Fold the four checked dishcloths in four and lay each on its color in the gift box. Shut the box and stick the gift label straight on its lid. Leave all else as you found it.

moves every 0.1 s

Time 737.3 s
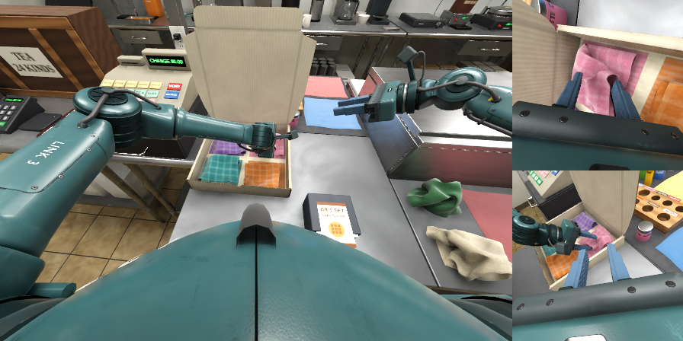C552 R557567357427548549556499583030e629542263 L516615374525571566492569428046e438545314 E500552

L505504504
L506502501
L507500500
L507500499
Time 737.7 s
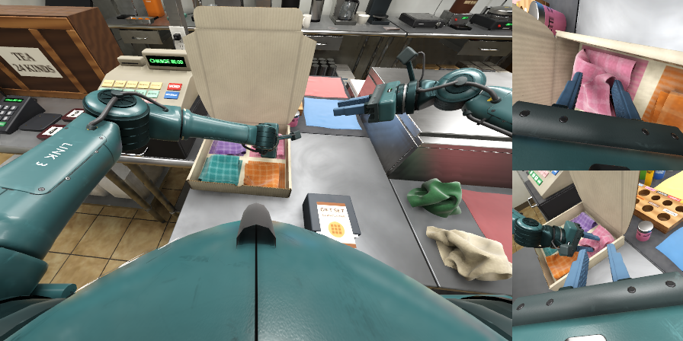C552 R557568357427548549556500583030e629542263 L519616374525571566492569428046e441546314 E500552

L507501500
L506500500
L504500500
hold
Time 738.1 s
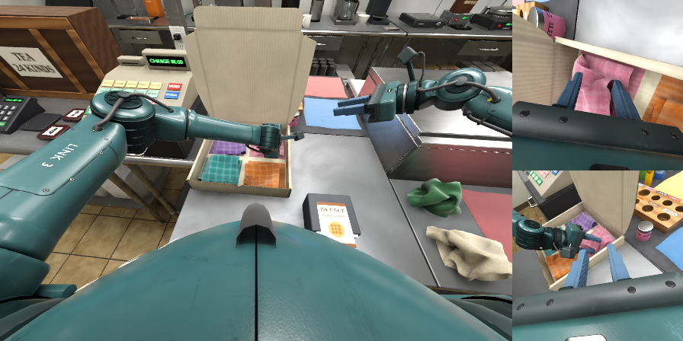C552 R557568357427548549556500583030e629542263 L521616374524571566492569428046e443547314 E500552

hold
hold
L499497497
L498494495
L498493494
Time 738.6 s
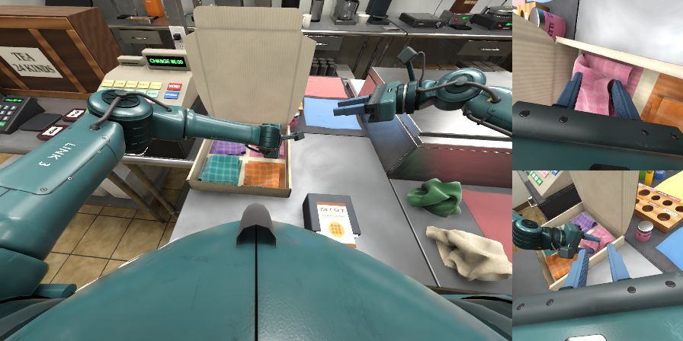C552 R557568357427548549556500583030e629542263 L520615373524571566492569428046e442546314 E500552

L498493494
L498493494
L497493495
L495491494
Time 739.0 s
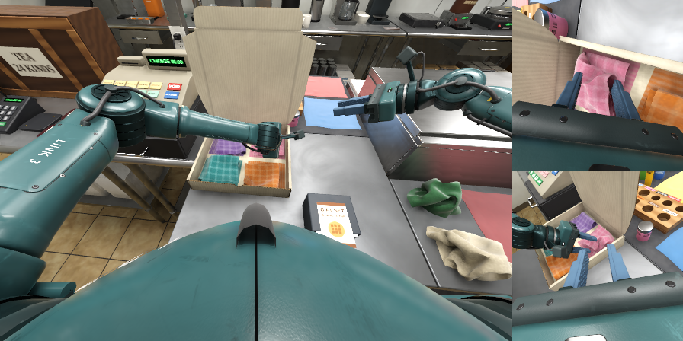C552 R557568357427548549556500583030e629542263 L519612371525571566492569428046e439544314 E500552

L492488493
L490486494
L490486494
L491487494
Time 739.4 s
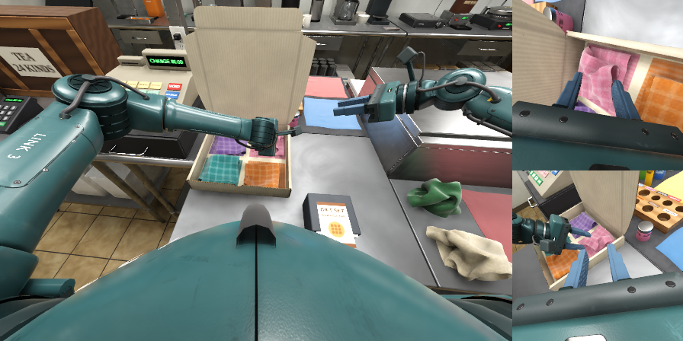C552 R557568357427548549556500583030e629542263 L515606368525571566492569428046e434540314 E500552

L491487494
Re500500500 L491485494e489487498
L490485493500500500488e488487498
L484485493499501499500e482486496
